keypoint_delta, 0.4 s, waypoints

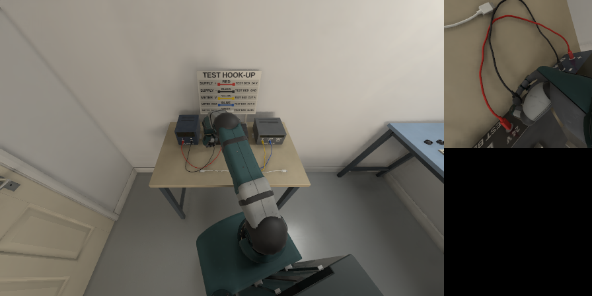R -56 796 705, 54 80 27, -82 56 -3, 1, tips 17 35 106, 19 56 108, 7 45 62. Base. Head -20 50. Camera 840, 0 76 65, 100 0 0

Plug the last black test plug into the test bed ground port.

R500502503496503500503498500t502516491i502485490m500500500 B500500500
